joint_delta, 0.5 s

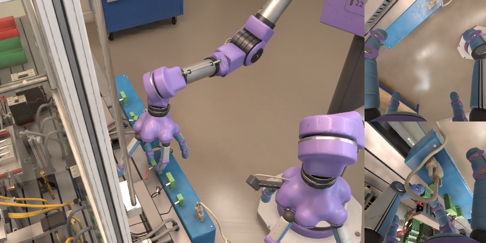R joints 32 13 72 52 -108 -40, 726 -351 50, 27 8 -96, 29 94 17, 15, tips 0 -15 178, 116 0 177, 0 19 179, -116 0 177. L joints 71 -11 36 46 -139 136, 778 137 260, -1 7 -100, -28 -96 -6, 195, tips 0 110 179, 110 0 179, 0 -110 179, -110 0 179. Camera 1239 210 986, -54 -46 -71, -64 77 -1

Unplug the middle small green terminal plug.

R550486428459471501486t500529479i500500500m500455465r500500500 L500500500500500500500
